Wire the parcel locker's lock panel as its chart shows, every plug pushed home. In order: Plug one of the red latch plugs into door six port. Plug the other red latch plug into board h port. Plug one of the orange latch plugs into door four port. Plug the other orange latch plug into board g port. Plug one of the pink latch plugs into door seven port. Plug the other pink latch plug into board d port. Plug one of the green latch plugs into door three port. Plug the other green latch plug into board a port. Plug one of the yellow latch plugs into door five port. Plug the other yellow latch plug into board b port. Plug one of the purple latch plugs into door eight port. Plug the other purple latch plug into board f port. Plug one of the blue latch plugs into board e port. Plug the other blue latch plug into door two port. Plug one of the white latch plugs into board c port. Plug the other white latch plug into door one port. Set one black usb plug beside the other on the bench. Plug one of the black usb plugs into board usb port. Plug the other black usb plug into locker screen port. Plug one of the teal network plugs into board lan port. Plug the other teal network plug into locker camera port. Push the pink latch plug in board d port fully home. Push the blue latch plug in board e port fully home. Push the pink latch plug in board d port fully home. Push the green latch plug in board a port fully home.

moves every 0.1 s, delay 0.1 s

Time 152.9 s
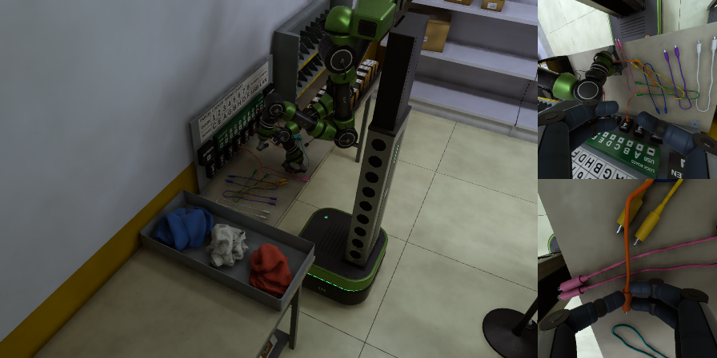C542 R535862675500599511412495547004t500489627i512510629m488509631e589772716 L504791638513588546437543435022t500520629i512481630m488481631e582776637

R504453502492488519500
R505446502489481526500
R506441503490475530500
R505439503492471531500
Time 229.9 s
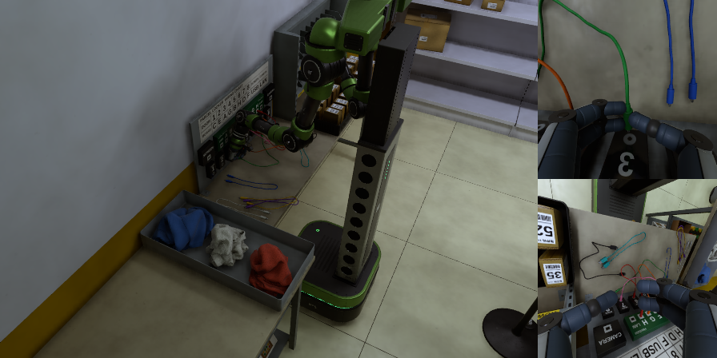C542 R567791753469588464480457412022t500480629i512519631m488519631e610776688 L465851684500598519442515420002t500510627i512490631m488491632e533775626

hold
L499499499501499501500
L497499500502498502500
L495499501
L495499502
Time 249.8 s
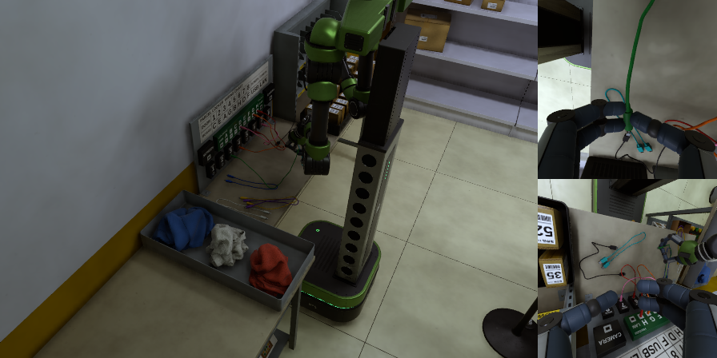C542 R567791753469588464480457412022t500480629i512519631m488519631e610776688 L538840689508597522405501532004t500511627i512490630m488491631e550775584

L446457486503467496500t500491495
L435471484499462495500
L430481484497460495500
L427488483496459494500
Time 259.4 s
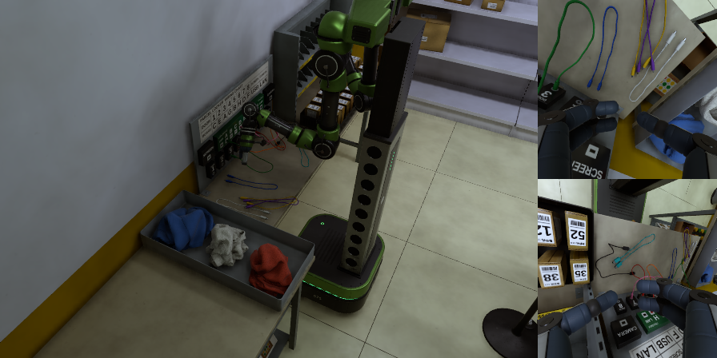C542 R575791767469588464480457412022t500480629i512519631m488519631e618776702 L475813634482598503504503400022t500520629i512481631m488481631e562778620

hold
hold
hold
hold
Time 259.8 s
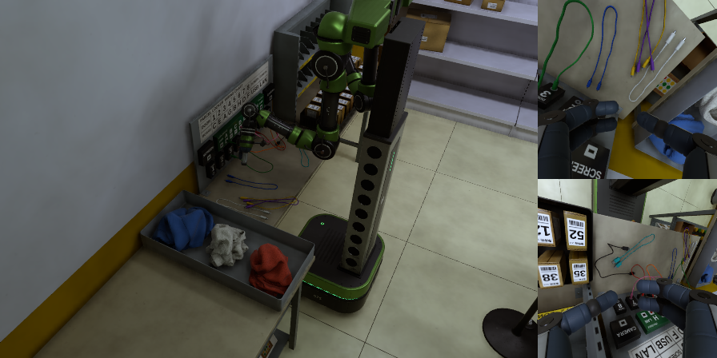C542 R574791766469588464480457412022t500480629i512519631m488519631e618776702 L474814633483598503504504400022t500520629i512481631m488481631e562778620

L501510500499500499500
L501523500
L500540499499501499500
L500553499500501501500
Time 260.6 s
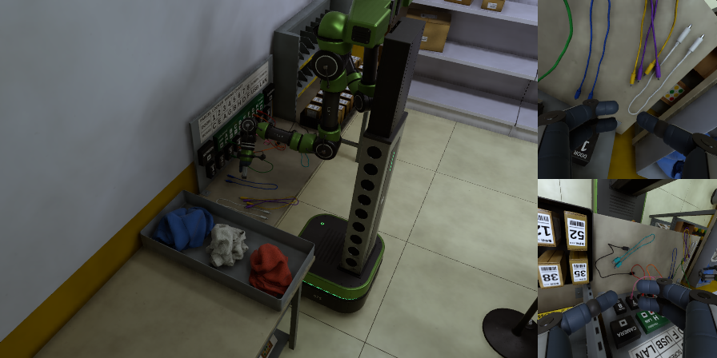C542 R575791767469588464480457412022t500480629i512519631m488519631e618776702 L474840633483598502503503400022t500520629i512481631m488481631e563778619

L501554500
L502541499
L501525499
hold
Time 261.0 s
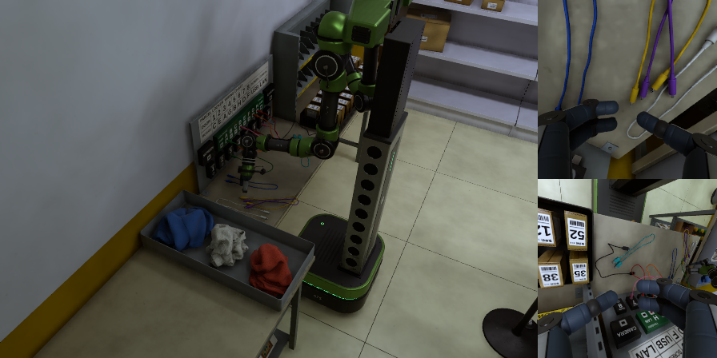C542 R574791767469588464480457412022t500480629i512519631m488519631e618776702 L474857633483598502504503400022t500520629i512481631m488481631e561778620

hold
hold
hold
L502508499500504500500
L503516499500507500500
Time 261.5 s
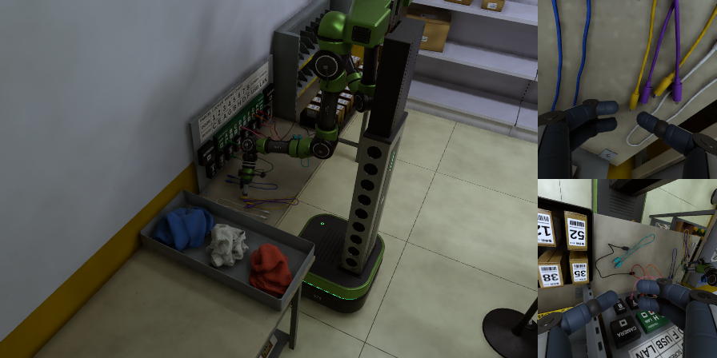C542 R575791767469588464480457412022t500480629i512519631m488519631e618776702 L474859633482598503504503400022t500520629i512481631m488481631e560778620

L504522498500508500500
L504522498500507500500
L503520498500505500500
L502517499
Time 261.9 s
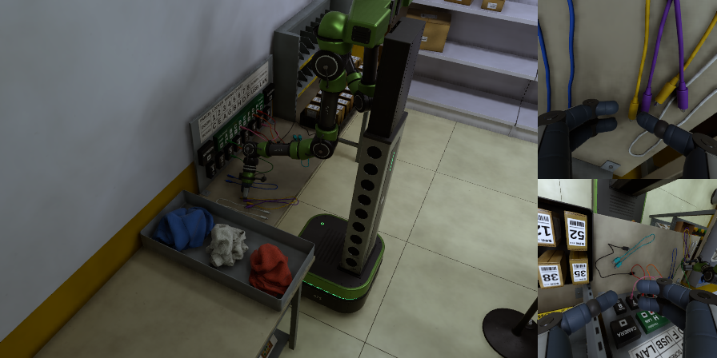C542 R575791767469588464480457412022t500480629i512519631m488519631e618776702 L475867633483598504495503400021t500520629i512481631m488481631e560778620

L501512500
L501508499t500501501
L501505495
L501504491t500501502
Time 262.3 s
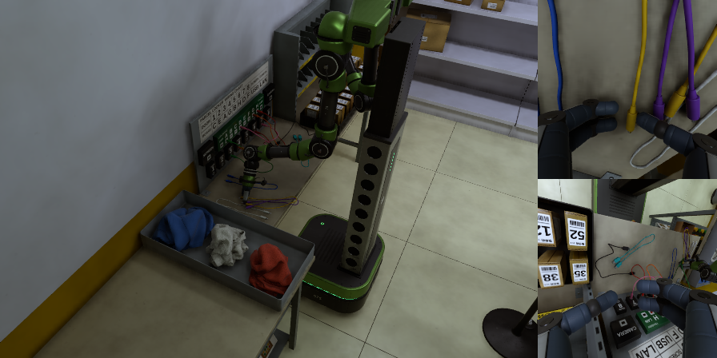C542 R575791767469588464480457412022t500480629i512519631m488519631e618776702 L475869633483598504494503400021t500519628i512481630m488481631e559778621

Lt500502502
L501504495t500499502i500503501m500504500
Lt500498502i500504501m500505500
hold
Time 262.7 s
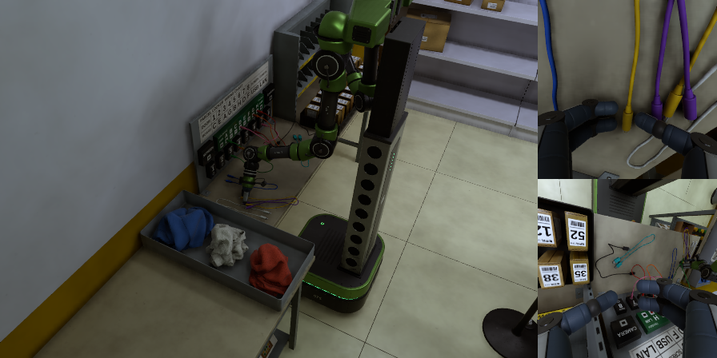C542 R575791767469588464480457412022t500480629i512519631m488519631e618776702 L475869631483598504494503400017t500516628i512482630m488482631e560778621

Lt500501502i500499501m500501500
Lt500497499i500502499m500504498
Lt500493497i500506498m500506497
L501504500501500500500t500492496m500507496
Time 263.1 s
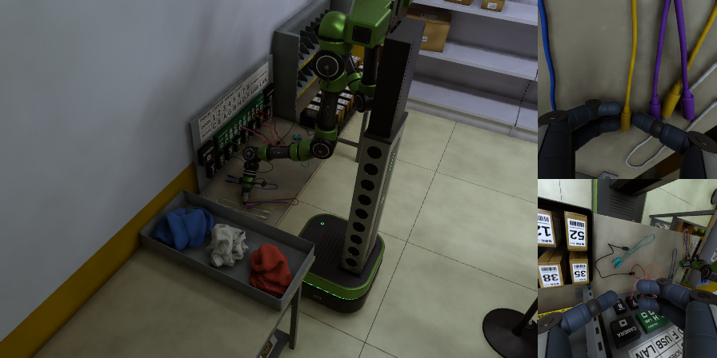C542 R575791767469588464480457412022t500480629i512519631m488519631e618776702 L475869631483598504494503400011t500514627i512484629m488486630e560778621

Lt500498499i500503500m500502499
Lt500506502i500496502m500496501
L501502499t500511504i500493503m500492502
Lt500511504i500491503m500491502
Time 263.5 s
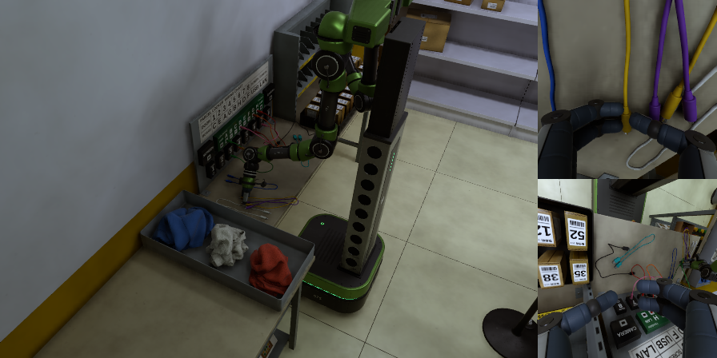C542 R575791767469588464480457412022t500480629i512519631m488519631e618776702 L475870631483598505494504400008t500512626i512487628m488487629e560778621

Lt500512504i500491503
Lt500511504i500492503m500497500
Lt500511504i500493503
Lt500502504i500500503m500505500
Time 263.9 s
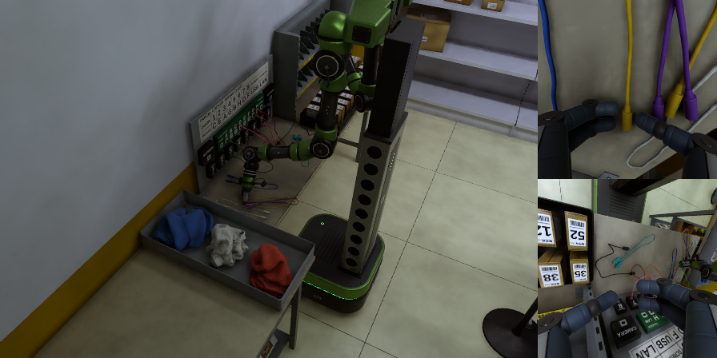C542 R575791767469588464480457412022t500480629i512519631m488519631e618776702 L475869631483598505494504400022t500519627i512480629m488479631e560778621

Lt500499503i500503502
Lt500498502m500505500
Lt500497501i500505500m500505500
Lt500496501i500505500m500505500
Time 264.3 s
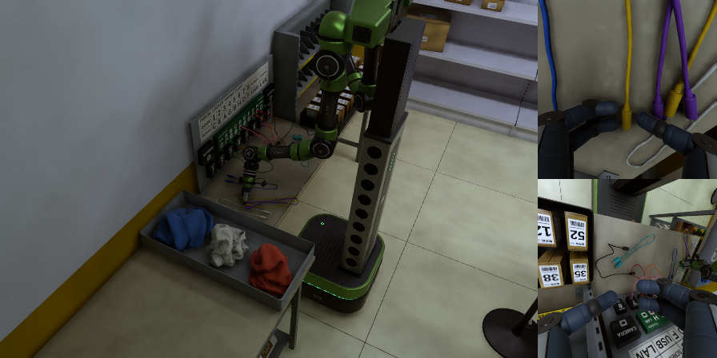C542 R575791767469588464480457412022t500480629i512519631m488519631e618776702 L475869631483598504494503400018t500518628i512482630m488484631e560778621

Lm500505500
Lt500497502i500504501m500505500
Lt500497502i500504501m500505500
Lt500497502i500504501m500505500
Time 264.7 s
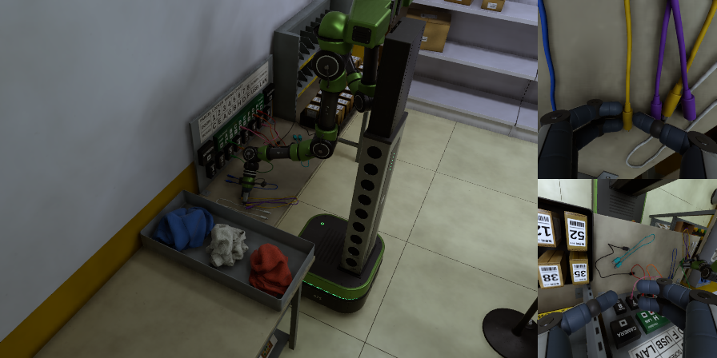C542 R575791767469588464480457412022t500480629i512519631m488519631e618776702 L475869631483598504494503400009t500514628i512487630m488490631e560778621

Lt500502502i500504501m500500499
Lt500499500i500501500m500502498
Lt500498498i500501499m500503497
Lm500504498
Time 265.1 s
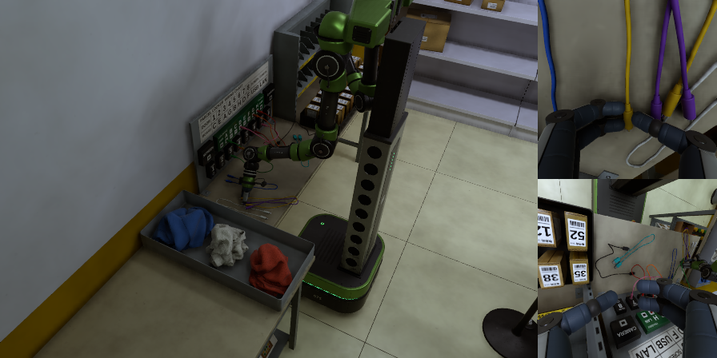C542 R575791767469588464480457412022t500480629i512519631m488519631e618776702 L475869631483598504494503400007t500513628i512489630m488491630e560778621

L501503500t500497499m500503499
L500500500
L500498500
L500497500
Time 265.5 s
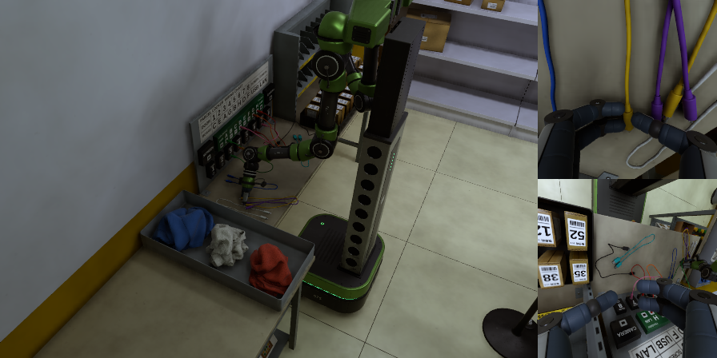C542 R575791767469588464480457412022t500480629i512519631m488519631e618776702 L475869631483598505494504400006t500513628i512488629m488491630e560778621

L500494500
L500491499i500502499m500503499
Lt500497499i500503499
L501495499t500496498m500504498
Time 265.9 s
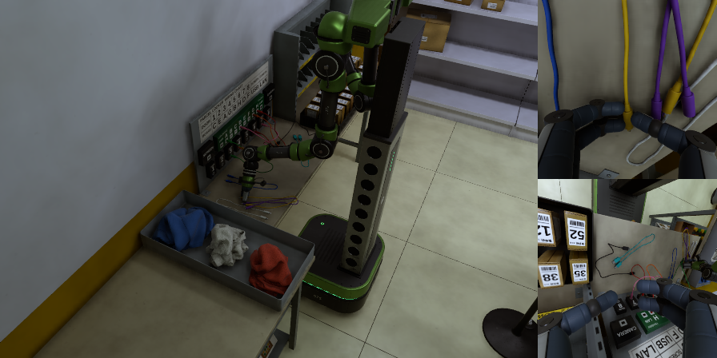C542 R575791767469588464480457412022t500480629i512519631m488519631e618776702 L475867631483598505494504400006t500513628i512488630m488491631e561778620

L501498500i500504499m500505498
Lt500495497i500504498m500505497
Lm500506497
Lt500494497i500505498
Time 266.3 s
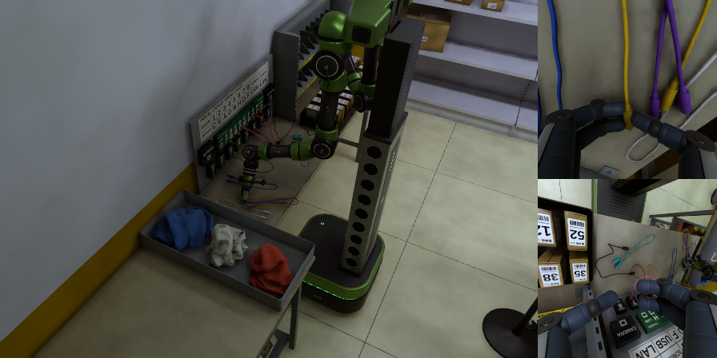C542 R575791767469588464480457412022t500480629i512519631m488519631e618776702 L475867631483598505494504400005t500512628i512489630m488491631e561778620

hold
L501498500t500493496i500505497m500507496
L502491501
L503481503
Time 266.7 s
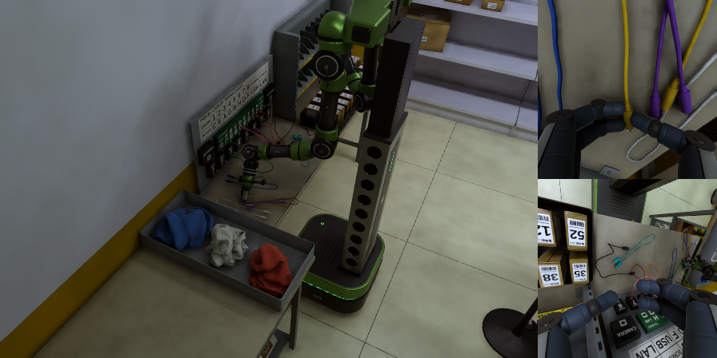C542 R575791767469588464480457412022t500480629i512519631m488519631e618776702 L475866631483598505494504400004t500511627i512489630m488492631e561778620

L505468505
L507456507
L510443508
L511433510t500493497i500506497m500508496
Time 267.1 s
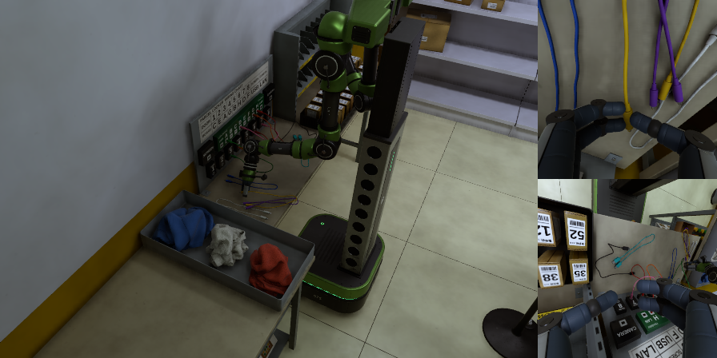C542 R575791767469588464480457412022t500480629i512519631m488519631e618776702 L476856633483598505494504400004t500511627i512489630m488492631e566778618

L513427512t500492496i500507496m500509495
L515424513t500491495i500508495m500510494
L519424514502503504500i500508496
L524426515504506508500t500491495
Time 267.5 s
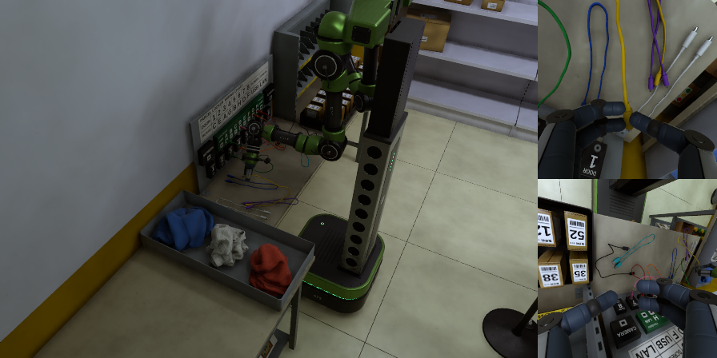C542 R575791767469588464480457412022t500480629i512519631m488519631e618776702 L481829638481598505493504400003t500511627i512489630m488492631e570777615

L535435519505512510500
L547445522505517509500
L559462527503524505500
L565478531500529501500
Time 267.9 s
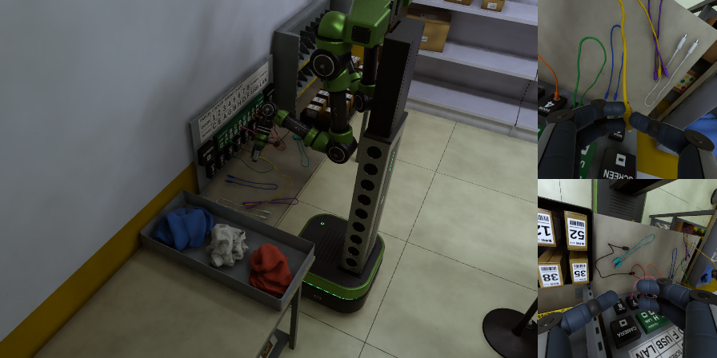C542 R575791767469588464480457412022t500480629i512519631m488519631e618776702 L492811644473596512480507402003t500511627i512489630m488492631e581773604

L564490539498534499500
L558497548498536499500
L545499559500534500500
L533501568501530501500
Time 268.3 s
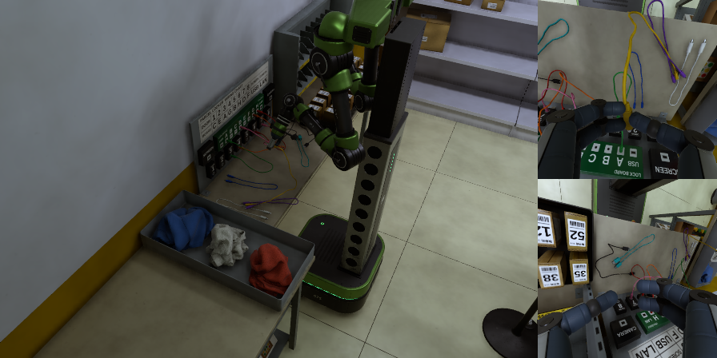C542 R575791766469588464480457412022t500480629i512519631m488519631e618776702 L512807657479596519446505416003t500510627i512489630m488492631e575771589

L519501575503522502500
L507501578504515502500
L492500578504507502500
L478500575503501502500
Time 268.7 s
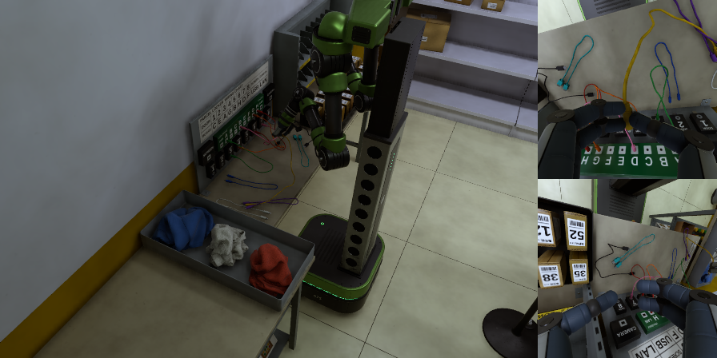C542 R575791767469588464480457412022t500480629i512519631m488519631e618776702 L517808681482595526427505431003t500510627i512489630m488492631e564776602

L463500568501495501500
L452503560499491501500
L448515551494489499500
L449529543488490497500
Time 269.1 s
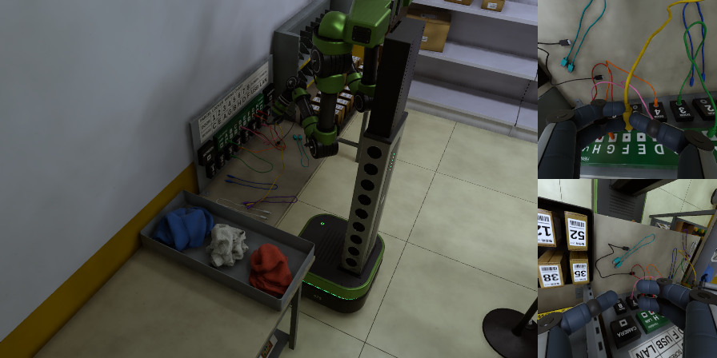C542 R575791767469588464480457412022t500480629i512519631m488519631e618776702 L503810706479595524432504427003t500510627i512489630m488492631e556778627

L461548531483492494500
L474562520482495493500
L486572510486497495500
L492574504
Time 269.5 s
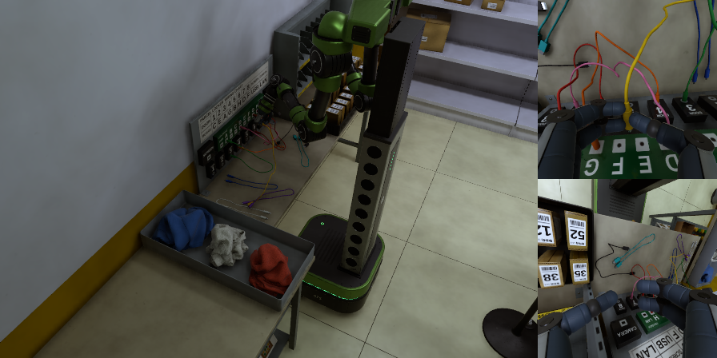C542 R575791767469588464480457412022t500480629i512519631m488519631e618776702 L492828714485599504438494422003t500510627i512489630m488492631e547774646

L491567503
L488556505
L483539509
L480524510
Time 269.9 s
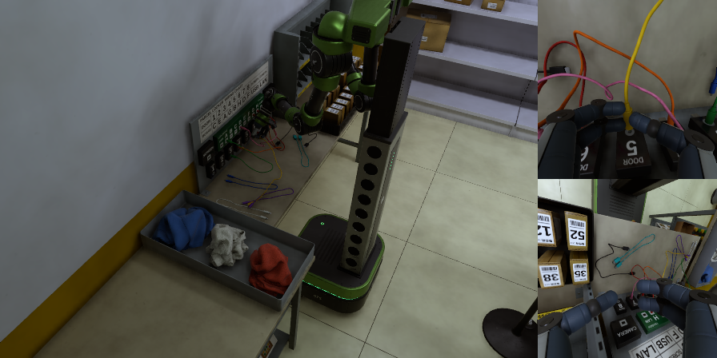C542 R575791767469588464480457412022t500480629i512519631m488519631e618776702 L488848716485599501438492422003t500510627i512489630m488492631e543771654

L484512508
hold
Lt500494497i500506497m500508495
hold
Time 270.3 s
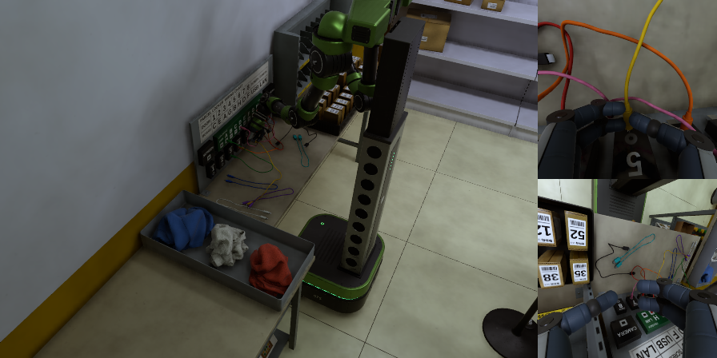C542 R575791767469588464480457412022t500480629i512519631m488519631e618776702 L484851719485599502438492422003t500510627i512489630m488492631e540769658

hold
hold
hold
hold
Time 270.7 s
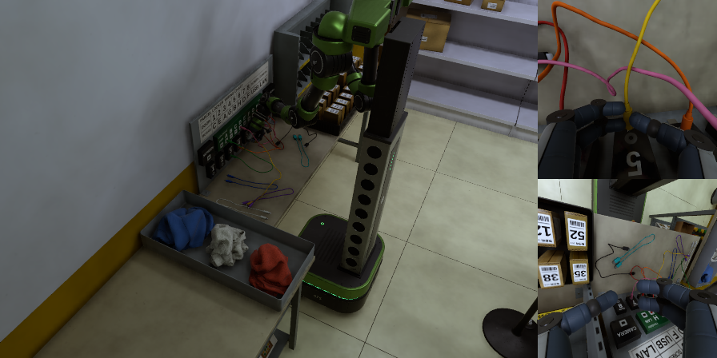C542 R575791767469588464480457412022t500480629i512519631m488519631e618776702 L484851718485599502438492422003t500511627i512489630m488492631e540769658

L498498500499501498500
L496497500498501496500
L494497501
L494498502499500497500
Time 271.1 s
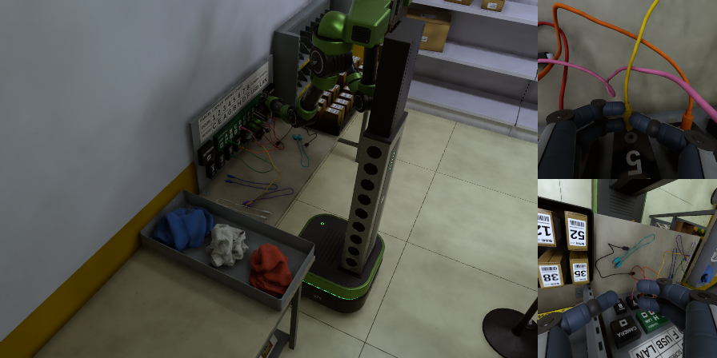C542 R575791767469588464480457412022t500480629i512519631m488519631e618776702 L483850719488599500437493423003t500511627i512489630m488492631e538768660

L495499502
L495500502
L495499502
L494499503
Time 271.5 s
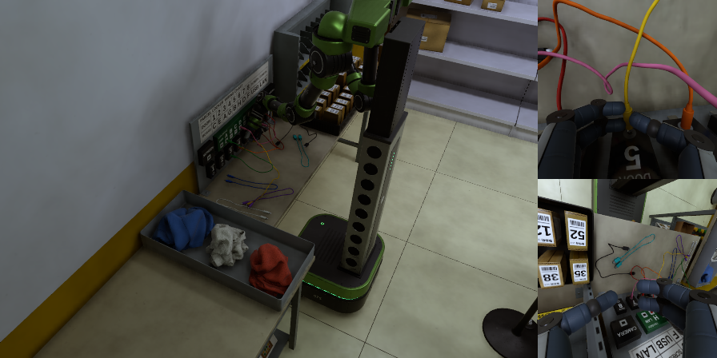C542 R575791767469588464480457412022t500480629i512519631m488519631e618776702 L481851720490599500437493423003t500511627i512489630m488492631e536766662

L493499503
L492499503
L491499504t500493497
L491499505t500492496i500508496m500510494
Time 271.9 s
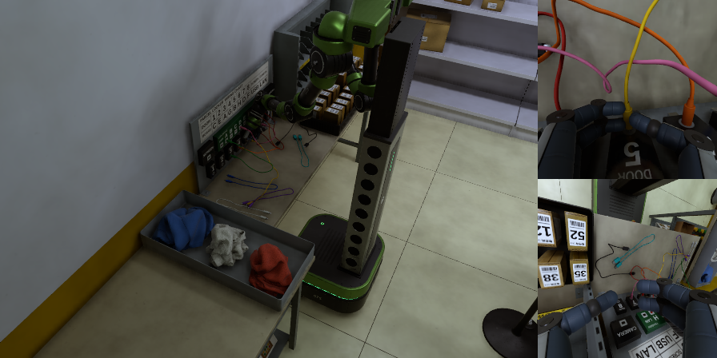C542 R575791767469588464480457412022t500480629i512519631m488519631e618776702 L480851720490599500437493423003t500510627i512489630m488491631e535765664

L491499504501500501500t500491495
L491499504502500502500i500509495
L494499503
L497498501
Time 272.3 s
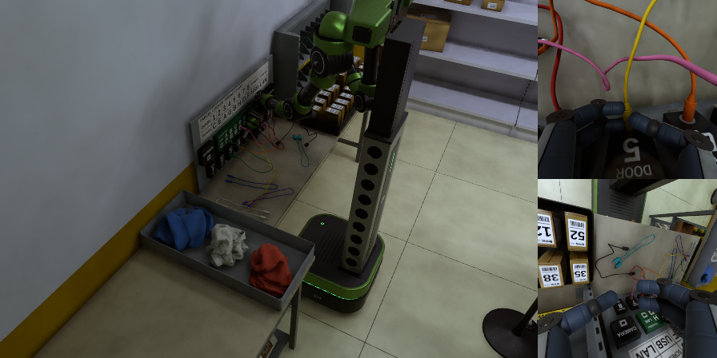C542 R575791767469588464480457412022t500480629i512519631m488519631e618776702 L479851721489599500437493423003t500510627i512489630m488491631e534764664

L501498499
L504498497
hold
L502498498
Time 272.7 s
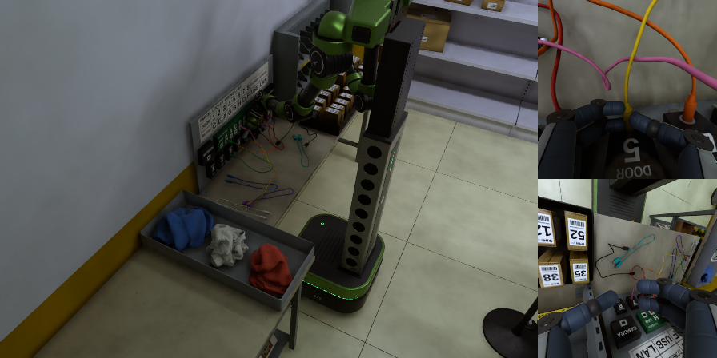C542 R574791767469588464480457412022t500480629i512519631m488519631e618776702 L479851721488599501437493422003t500510627i512489630m488491632e535765663

Lt500492496i500508496
Lt500491495i500508495m500511493
hold
L501499499
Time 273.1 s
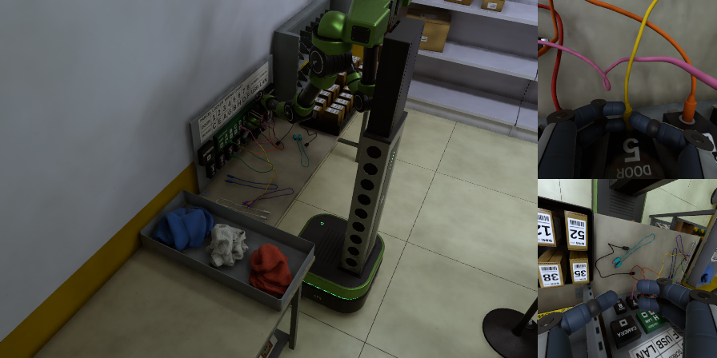C542 R575791767469588464480457412022t500480629i512519631m488519631e618776701 L479851721488599501437493422003t500510627i512489630m488492632e535765663

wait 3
Lt500495498i500504498m500506497
Lt500499500i500501500m500501500
Lt500502500i500498500m500498500
Lt500503500i500497500m500497500
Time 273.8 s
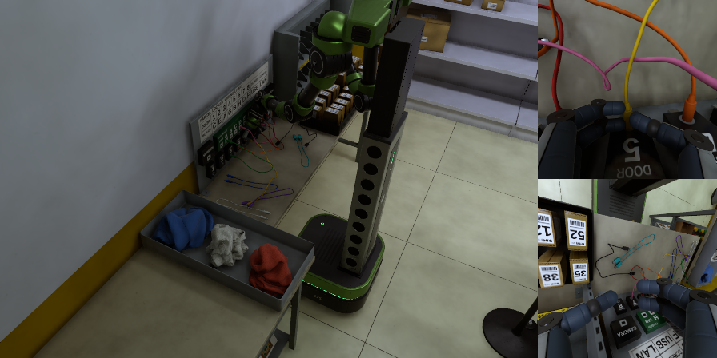C542 R575791767469588464480457412022t500480629i512519631m488519631e618776701 L479850721488599501437493423004t500511628i512489631m488491632e535765663

Lt500504499i500496499m500496499
Lt500508501i500493500m500490500
Lm500491499
Lm500494499
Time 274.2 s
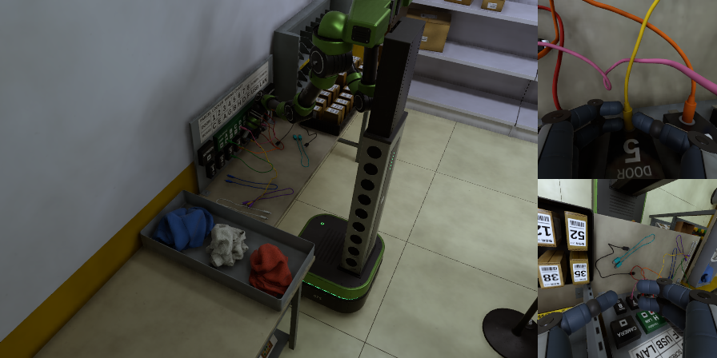C542 R575791767469588464480457412022t500480629i512519631m488519631e618776702 L479851721488599501437493423015t500517628i512484630m488485632e535765663

Lt500502501
hold
L505497496
L513492492
